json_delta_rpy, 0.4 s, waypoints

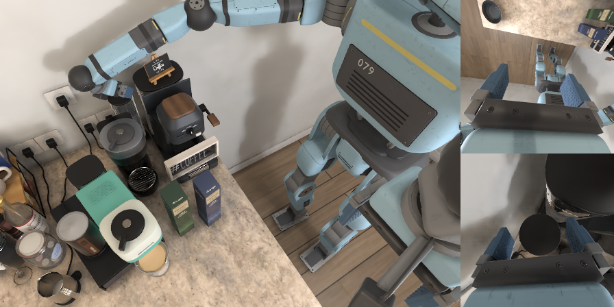R 713 -579 294, -51 -35 -79, -58 82 1, 94. L 579 298 729, 0 0 -100, 0 -100 0, 94. Camera 787 286 1076, -30 -46 -84, -86 52 2

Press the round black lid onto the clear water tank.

{"right": {"position": {"x": 6.9, "y": 4.9, "z": 67.5}}, "left": {"position": {"x": -0.1, "y": 0.4, "z": -0.2}}}
